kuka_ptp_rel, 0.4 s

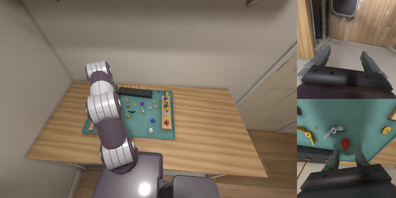R joints 67 39 35 72 -2 13 3, 261 -664 852, 12 -31 -94, 93 38 0, 47. L joints -16 9 14 103 0 54 16, 404 88 1074, 0 0 -100, 0 100 0, 94. Torso joints 719. Base. Head -86 52. Camera -53 -77 1588, 4 -61 -79, -100 -7 0

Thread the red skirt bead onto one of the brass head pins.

R: PTP_REL {A1 -0.10, A2 1.53, A3 0.14, A4 -0.92, A5 -0.29, A6 -0.74, A7 0.38}
